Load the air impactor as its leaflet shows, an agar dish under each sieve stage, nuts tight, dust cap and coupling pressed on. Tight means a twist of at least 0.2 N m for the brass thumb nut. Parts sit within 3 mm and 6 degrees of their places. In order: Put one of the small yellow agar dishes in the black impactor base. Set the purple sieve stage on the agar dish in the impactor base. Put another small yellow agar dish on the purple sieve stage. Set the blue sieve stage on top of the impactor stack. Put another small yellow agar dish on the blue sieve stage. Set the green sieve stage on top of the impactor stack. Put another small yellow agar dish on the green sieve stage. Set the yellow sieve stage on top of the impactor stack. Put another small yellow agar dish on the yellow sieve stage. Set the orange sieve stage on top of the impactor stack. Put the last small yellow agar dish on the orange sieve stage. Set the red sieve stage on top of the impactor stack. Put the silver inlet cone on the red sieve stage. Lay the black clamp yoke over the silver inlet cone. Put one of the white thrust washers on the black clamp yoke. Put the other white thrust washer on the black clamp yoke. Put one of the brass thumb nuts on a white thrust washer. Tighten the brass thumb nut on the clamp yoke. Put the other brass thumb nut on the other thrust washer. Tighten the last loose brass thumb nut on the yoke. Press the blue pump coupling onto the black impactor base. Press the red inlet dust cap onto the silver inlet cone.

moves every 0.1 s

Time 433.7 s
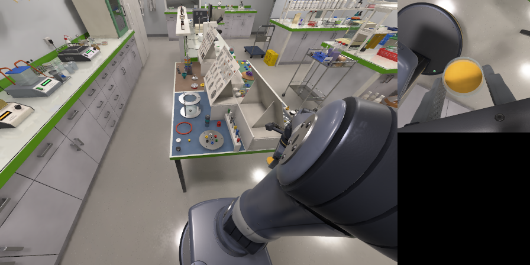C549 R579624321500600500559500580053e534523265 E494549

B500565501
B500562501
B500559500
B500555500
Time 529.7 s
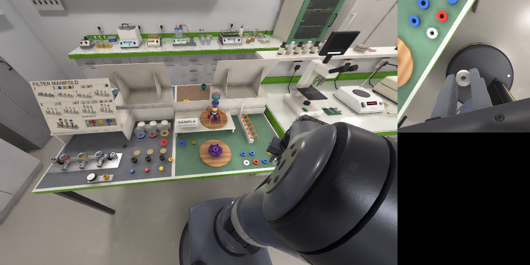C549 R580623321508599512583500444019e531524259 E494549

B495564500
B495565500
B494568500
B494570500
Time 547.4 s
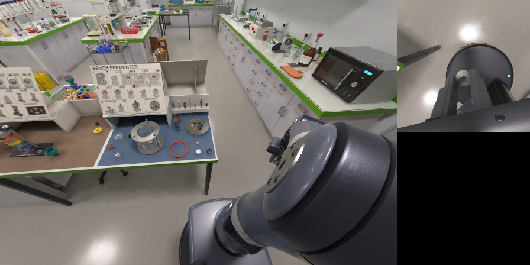C549 R580623321508599512583500444019e528524258 E494549

B504527499
B504531499
B504536500
B505540500
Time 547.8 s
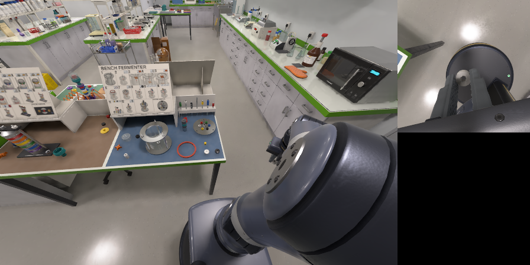C549 R580623321508599512583500444019e529524258 E494549

B506544499
B507549499
B507553499
B508556500
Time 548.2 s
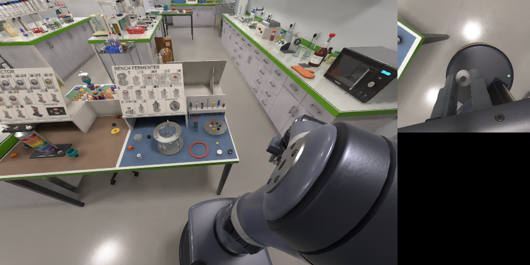C549 R580623321508599512583500444019e530524258 E494549

B508559500
B508562499
B509564499
B509568499
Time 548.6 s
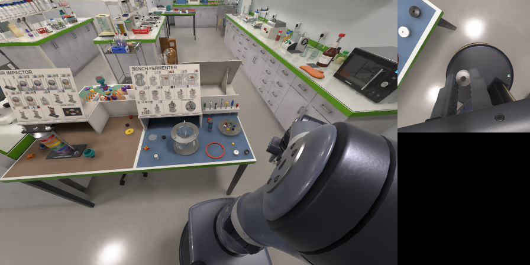C549 R580623321508599512583500444019e531523258 E494549

B509569499
B510571499
B510572499
B510574499
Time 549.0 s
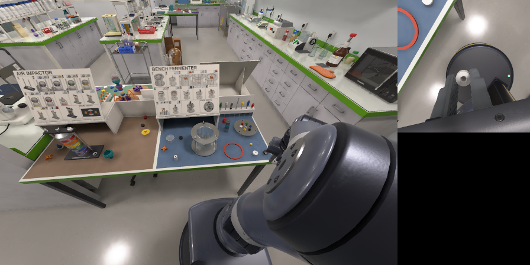C549 R580623321508599512583500444019e531524258 E494549

B510574499
B510573499
B510573499
B510573499
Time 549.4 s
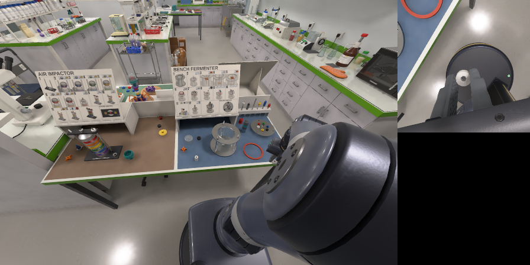C549 R580623321508599512583500444019e532524258 E494549

B510572499
B509571499
B509570499
B509568500
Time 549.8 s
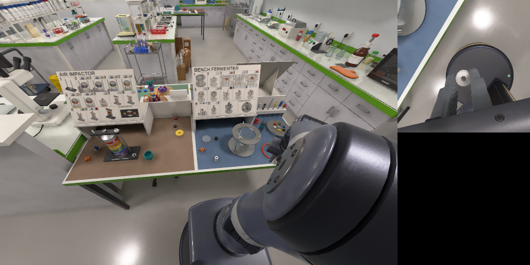C549 R580623321508599512583500444019e531524258 E494549

B509566500
B509563499
B508561499
B507557499
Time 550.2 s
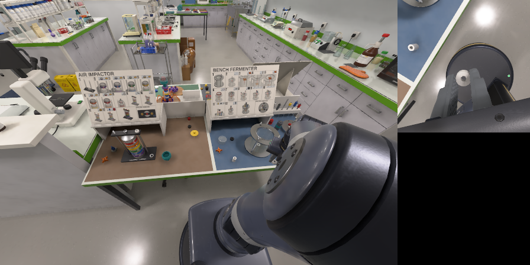C549 R580623321508599512583500444019e531523258 E494549

B507554499
B507550499
B507546500
B506542500
